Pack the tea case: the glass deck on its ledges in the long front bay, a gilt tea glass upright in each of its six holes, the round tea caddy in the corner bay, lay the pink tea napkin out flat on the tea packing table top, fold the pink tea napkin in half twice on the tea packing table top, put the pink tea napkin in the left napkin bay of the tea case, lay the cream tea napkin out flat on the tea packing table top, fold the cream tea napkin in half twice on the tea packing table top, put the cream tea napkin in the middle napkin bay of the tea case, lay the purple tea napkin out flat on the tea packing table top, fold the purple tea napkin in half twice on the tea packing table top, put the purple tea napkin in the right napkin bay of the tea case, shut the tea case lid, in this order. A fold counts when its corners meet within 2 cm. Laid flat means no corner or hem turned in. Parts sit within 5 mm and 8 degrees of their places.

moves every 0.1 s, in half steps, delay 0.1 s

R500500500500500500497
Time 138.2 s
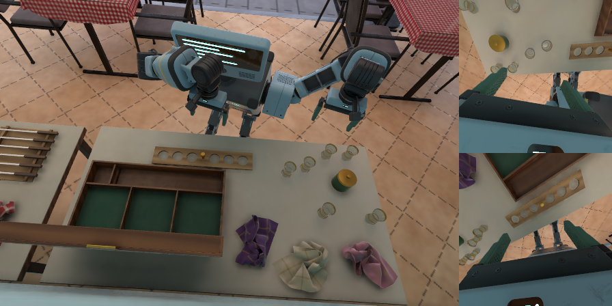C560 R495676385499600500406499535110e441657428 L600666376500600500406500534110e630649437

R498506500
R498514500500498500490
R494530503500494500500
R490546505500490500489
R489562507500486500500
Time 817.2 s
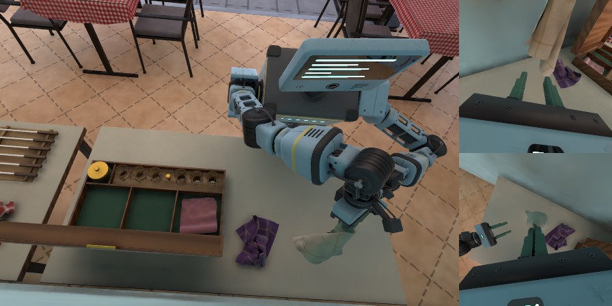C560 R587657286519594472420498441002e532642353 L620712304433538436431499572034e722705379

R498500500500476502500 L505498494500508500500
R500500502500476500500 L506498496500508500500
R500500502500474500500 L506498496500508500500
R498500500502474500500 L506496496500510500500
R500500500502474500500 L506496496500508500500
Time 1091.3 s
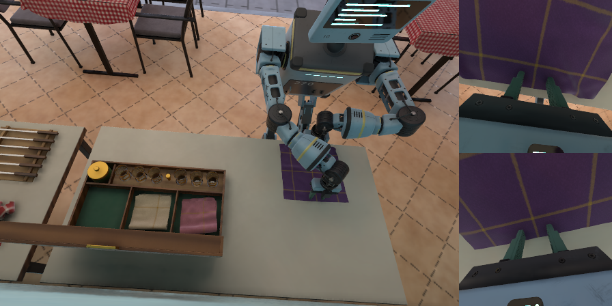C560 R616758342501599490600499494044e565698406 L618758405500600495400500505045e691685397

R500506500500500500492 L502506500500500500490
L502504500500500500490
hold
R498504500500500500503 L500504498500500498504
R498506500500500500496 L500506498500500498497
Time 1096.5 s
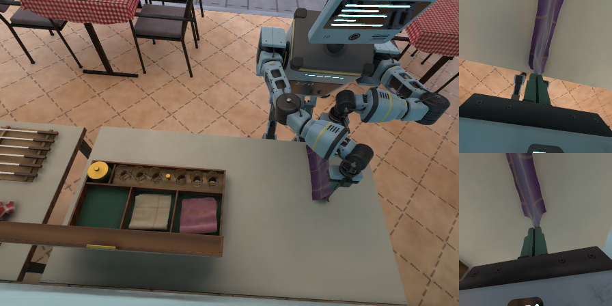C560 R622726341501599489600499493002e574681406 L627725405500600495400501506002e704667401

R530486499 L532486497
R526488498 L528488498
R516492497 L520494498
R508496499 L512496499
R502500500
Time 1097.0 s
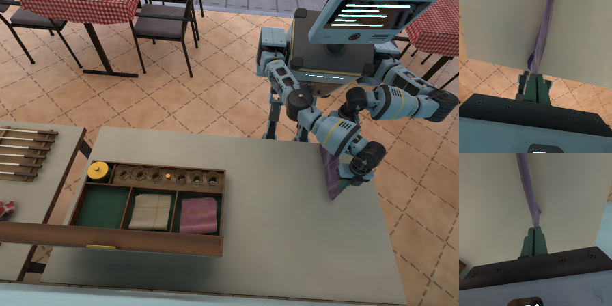C560 R629723341500599489600499493002e582678408 L634722405500600495400501506002e711666403

hold
hold
hold
hold
hold
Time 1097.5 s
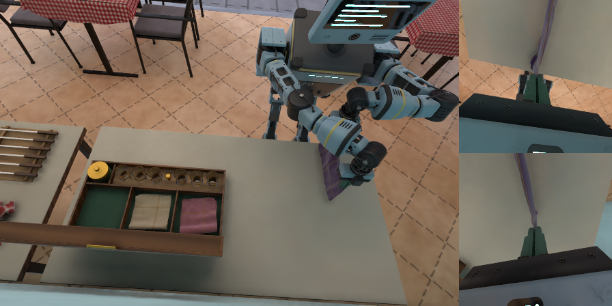C560 R629723341500599489600499493002e582678408 L634722405501600495400501506002e711666403

hold
hold
hold
hold
hold
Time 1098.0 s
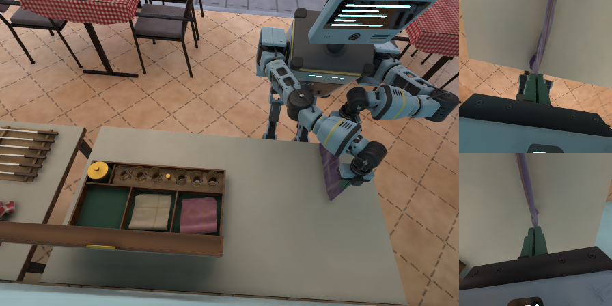C560 R629723341500599489600499493002e582678408 L634722405501600495400501506002e711666403

hold
hold
hold
hold
hold
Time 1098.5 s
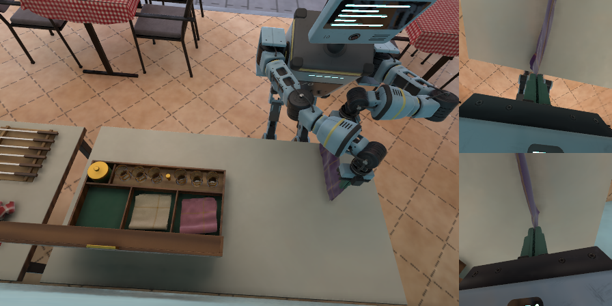C560 R629723341500599489600499493002e582678408 L634722405501600495400501506002e711666403

hold
R498502500500500498500 L498502500
R494506499 L494506501
R488512499502500496500 L488512501500500496500
R484516499501500494500 L482516500499500494500
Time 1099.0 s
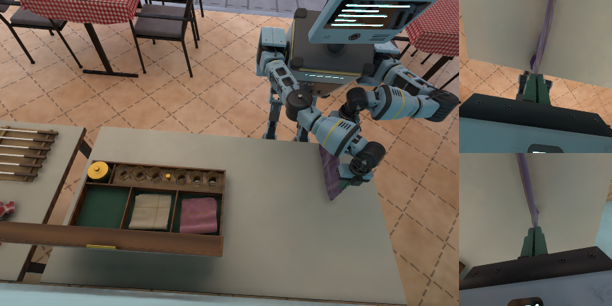C560 R628724341501599489600498493002e579680407 L633723405501600495400501506002e709667402

R478520502499500492500 L478520502499500494500e465500491
R476522502499500492500 L478524504499500494500e463496493
R474524504499500494500e447518494 L476524502499500494500e461502493
R476524504499500494500 L476522502499500494500
R476522502499500494500 L476522502499500494500
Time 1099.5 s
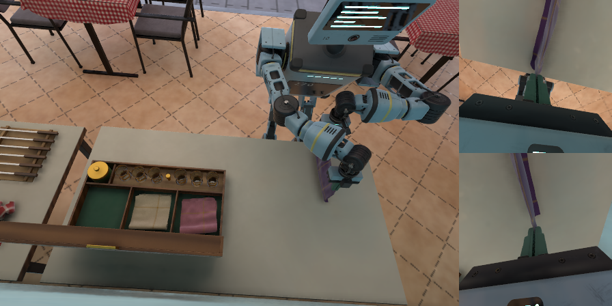C560 R623729342507599489599492493002e568684405 L628728405507600495400507506002e701667400

R476528502502500496500 L476526502
R478524502500500496500 L476524502500500496500
R478524502500500496500 L476524502500500496500
R476524502500500496500 L476522500498500496500
R478524502499500494500 L476522500500500496500
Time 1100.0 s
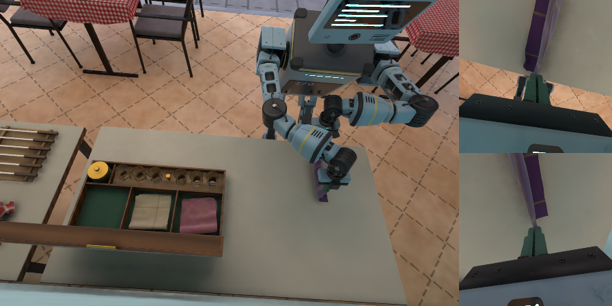C560 R616737342512599489599487493002e556690405 L621735405511599494401512506002e689670398

R478524502 L476524500500500496500
R476526500500500496500 L476522500500500496500
R476524500500500496500 L476522502500500496500
R474522502500500496500 L476526502500500496500
R474522502499500494500 L476526502500500496500
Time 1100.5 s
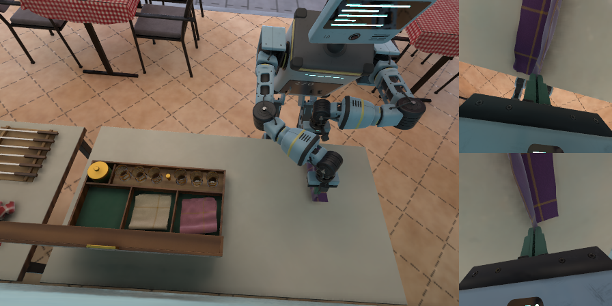C560 R609743342516598488598483493002e548696406 L614742406516599494401516505002e679674398

R474522500 L474524500500500496500
R476522500502500496500 L474522502500500496500
R478520502500500496500 L476522504498500496500
R476520502499500494500 L474522502498500496500
R474522502 L474522502500500496500
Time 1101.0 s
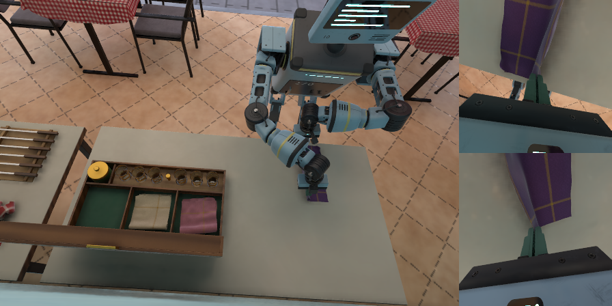C560 R603749343519597488598480493002e542699407 L608748406519598494402519505002e672678398

R472522502500500496500 L474520502500500496500
R472520502500500496500e469506511 L474518502500500496500e463506509
R472514502500500496500 L476516502500500496500
R476510500500500496500 L478512502
R484510501 L484510501500500498500
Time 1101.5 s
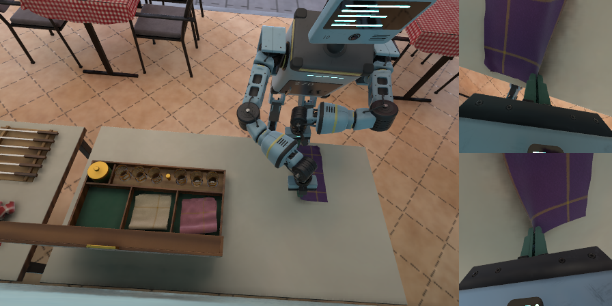C560 R595754343523596488597476493002e535702410 L601753406523597494403523505002e662681400

R492506501 L490506501
R496502500
L500502500
hold
L500500500
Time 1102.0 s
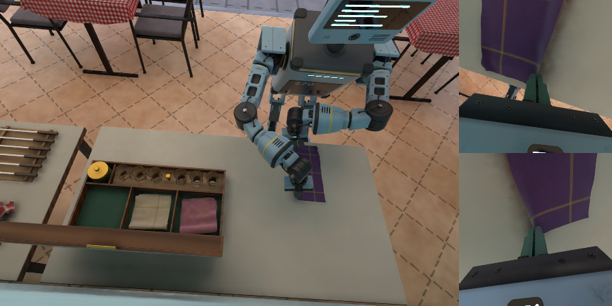C560 R593755343524596488597475494002e533703411 L598755407524597494403524505002e659682401

R500500500500500500515 L500500500500500500515
R500500500500500500511 L500500500500500500511
hold
hold
R500500500500500498512 L500500500500500500512
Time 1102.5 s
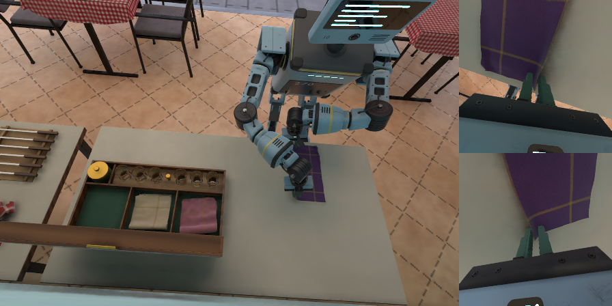C560 R593755343524596488597475493013e533703411 L598755407524597494403524505013e659682401

hold
R500500500500500500500
hold
R500500500500500500513 L500500500500500500513
hold
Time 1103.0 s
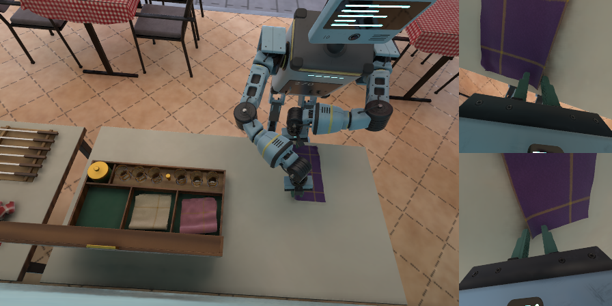C560 R593755343525596488596474494038e532703411 L598755407524597494403524505038e659682401

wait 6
L500498500
R500494500 L500494500
R502486500 L500488500
R502476498 L500478500
R500468498 L500468500
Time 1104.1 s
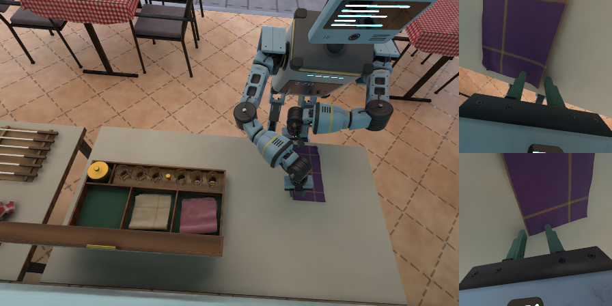C560 R593753343525596488596474494038e532702411 L598753407524597494403524505038e659681401

R500458500 L500460498
R500454502 L500454498
R500458502 L500456500
R500464500 L502462500
R500476500 L500474500e502480502
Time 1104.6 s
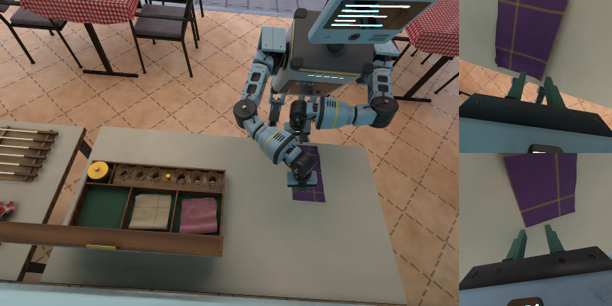C560 R593743343525596488596474494038e532698410 L598743406524597493403524505038e660676401

R502484500 L500484500
hold
R500498500
L500500500
hold
B499500500
B492499500
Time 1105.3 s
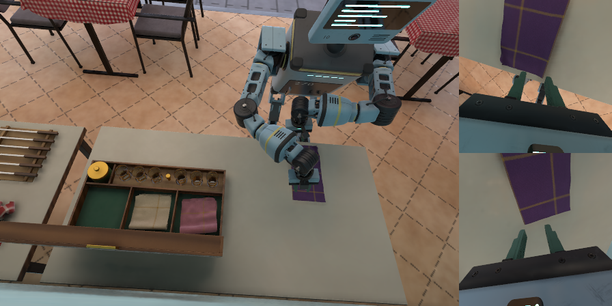C560 R593739343525596488596474494038e532696410 L598738407524597494403524505038e661673401

R500500500 B479497499
B464495499
B452494499
B445493499
B443492499
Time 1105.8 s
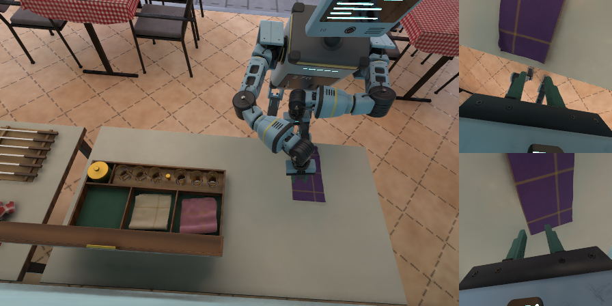C560 R592739361525596488596474493038e530696430 L597739424524597494403524505038e659673422

B445493499
B452494499
B463495499
B476497499
hold
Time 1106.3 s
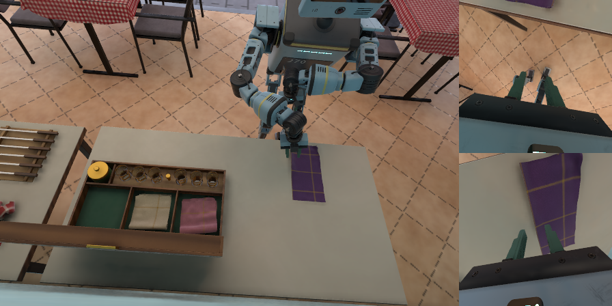C560 R589739388525596487596474493038e528696455 L594738451524597493403524506038e657673445

hold
L501502494
hold
hold
hold
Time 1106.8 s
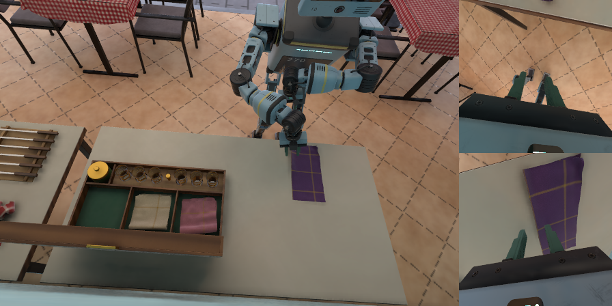C560 R589739387525596488596474493038e528696454 L595738451524597493403524506038e657673445

hold
hold
R500500500500502500500 L504500498500504500500
R500500502502506500500 L508500495502508502500
R502500504504514502500 L517498489502512504500
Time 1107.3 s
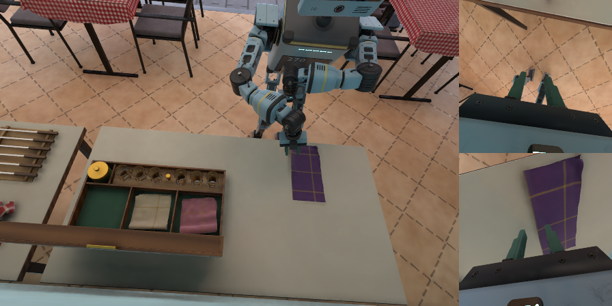C560 R589739388525596488596474492038e528696455 L595738451524597493403524508038e658673445

R502500504506520501500 L525498482504518506500
R504500502508522501500 L530498479505524508500
R504500502508524503500 L532500479505528508500
R504500506508526503500 L536500477507528507500
R504502506508528503500 L538500477507528507500
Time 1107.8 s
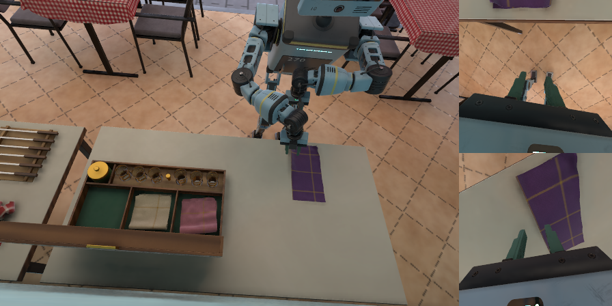C560 R590739389521597489594477473038e530696454 L602738446517598493405518526038e668674442

R502502504508528501500 L538498477504528506500
R502502504508528501503 L536496477504528506503
R502502504508526503500 L534498475507528507500
R504502506508526503496 L536500475507528507500e556500501
R504500506508528503500 L538500475507528507496e556500503
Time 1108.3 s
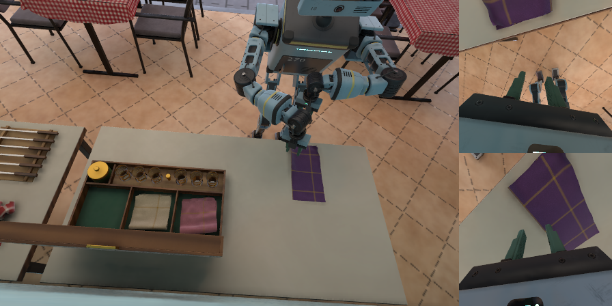C560 R590740390516598493582483446041e534695453 L613738439507600496416509554041e687675441

R504500504508526503500 L534500475507528507495
R504502504508526501500 L532502475507528507500
R502500504508528501500 L528502474505528508500
R503502506508528503500 L522502472502530504500
R504502506508526503500 L518502470500530502500
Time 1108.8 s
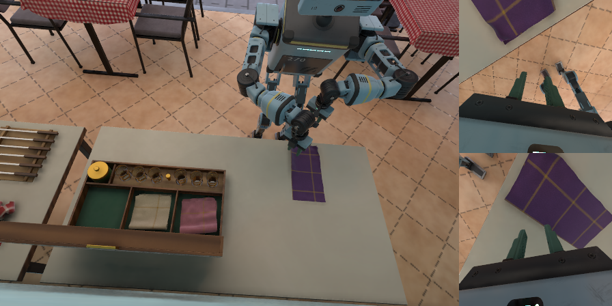C560 R591740392512599497565490425037e537695452 L621738432500600500434500575036e698678443

R504502506506526501500 L513504469498530502500
R507504507504528500500 L511506465498530502500
R507506509502528502500e496500500 L507506465498528502500
R505506508502528502500 L505504465498528504500
R505506508502528502500 L507504467500530504500
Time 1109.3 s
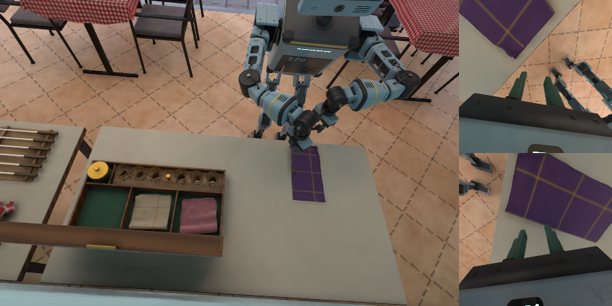C560 R593741394510600498544494410037e538695452 L624739423497600499458499591036e701680443

R507504507502528500500 L507506467500530502500
R509506509504528500500 L507510467498530502500e500502500
R507506509504528502500 L507510465498530502500
R509506509502528502500 L509508465498530502500
R509506507502528502500 L509508467498530502500
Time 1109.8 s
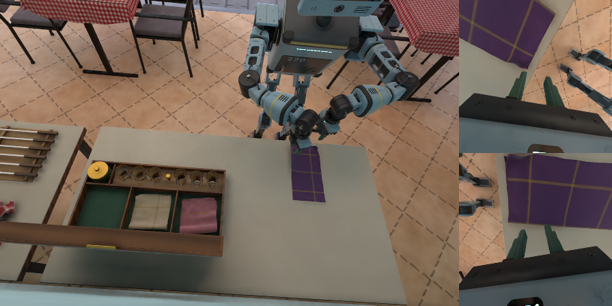C560 R595743396508600498520497402037e538697452 L626741415495600500482499598036e701682443

R507506507502528502500 L507510467498528502500
R507508509502526500500 L503518466498524502500
R507518511502520500500 L499526466500514502500
R509526511502512500500 L497530466
R513532513 L495532468
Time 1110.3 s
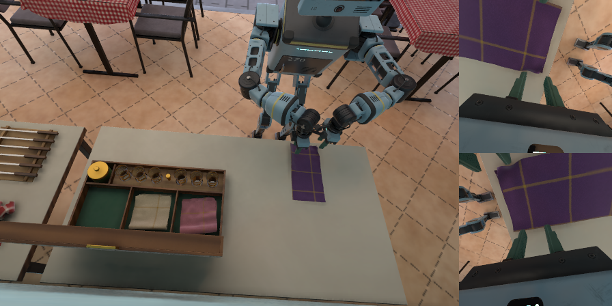C560 R597745399507600498496499400037e538699452 L628745406493600501505499600036e699685442

R513532511 L496530474
R511524507 L498522482
R506514505 L499512490
L499504494498500500500
hold
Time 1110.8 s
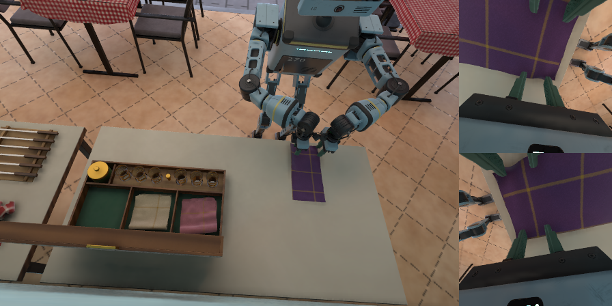C560 R600752401507600499494499400037e539703453 L627752399493600501506499600036e695689442

R500500500 L500500500
hold
hold
R498504500
R498510500 L498502500
R496516500 L496504500
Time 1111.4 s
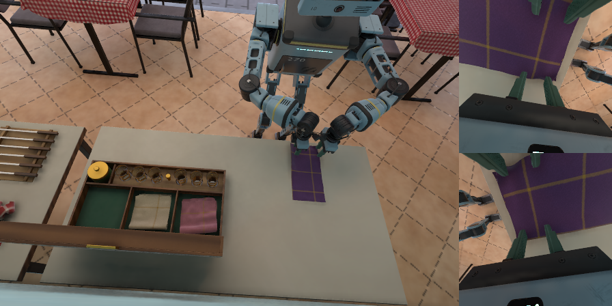C560 R599753402507600499494499400037e539704453 L627752399493600500506500600036e695689442

R494518501e496500500 L494504503
R494516499 L496502502
R496510498 L496502500
R498506500
R496502500 L498504500
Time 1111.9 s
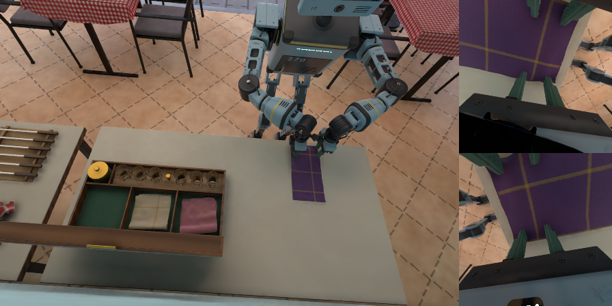C560 R598757401507600499494499400037e538704453 L626753399493600501506500600036e694690442

R496502500500500500497 L494506501
R494502501 L492510501
R492502501 L494512501e490500497
R494502503 L496514500
R496502500 L498508500
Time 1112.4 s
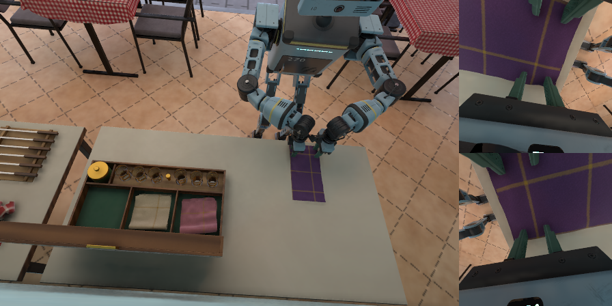C560 R597757402507600499494499400034e537705454 L624755399493600501505500600036e692690442

L500506500
R498500500500500500505
hold
R500500500500500500496
hold
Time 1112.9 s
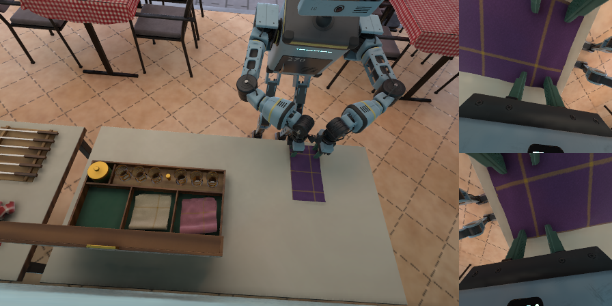C560 R596758402507600499494499400035e536705454 L624756399493600500506500600036e692691442

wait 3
R500502500 L500502500
R500508500500500500504 L500508500
R500510500 L500512500
R500510500 L500514500
R500512500500500500496 L500512500
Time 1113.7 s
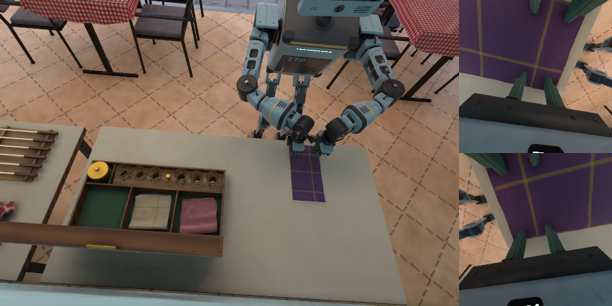C560 R596758402507600499494499400039e537706454 L624758399493600500506500600036e692692442

R500510500
R500508500 L500510500
L500508500
hold
R500506498 L500506500
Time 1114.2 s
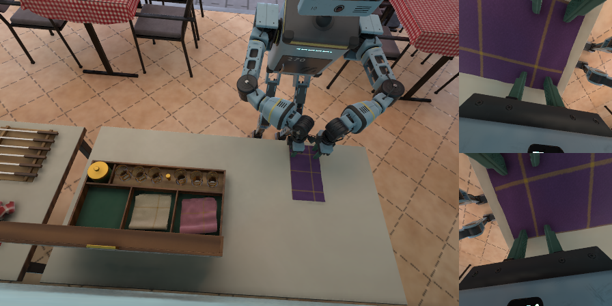C560 R596758402507600499494499400035e537706454 L624758400493600500506500600036e692692442

R500506500500502500504
R500506502 L500506502
R501506506500500500500 L501506506
R499506510500500500496 L501506512
R499506516 L501506516
R500506518 L504506518
